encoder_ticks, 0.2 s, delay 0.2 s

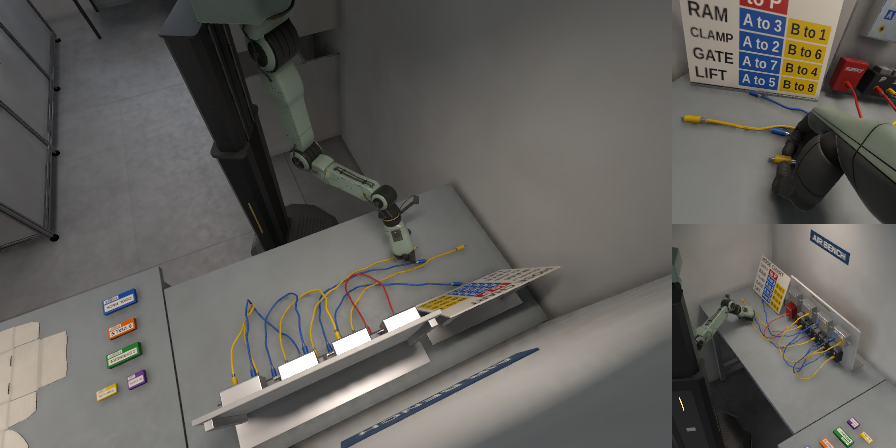R joints 32 4 95 -14 -60 60, 554 -314 859, 40 11 -91, 16 -99 -5, 1, tips 22 41 128, 24 70 130, 8 52 89, -13 49 79. Torso joints 739. Base. Camera 321 -830 1968, -5 48 -87, 100 7 -1
2417,2096,3125,1892,1360,2728,1,22,41,128,24,70,130,8,52,89,-13,49,79,739,0,0,2048

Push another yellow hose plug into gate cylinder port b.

2411,2098,3136,1877,1342,2750,0,25,63,115,29,49,118,8,52,82,-13,49,74,739,0,0,2048
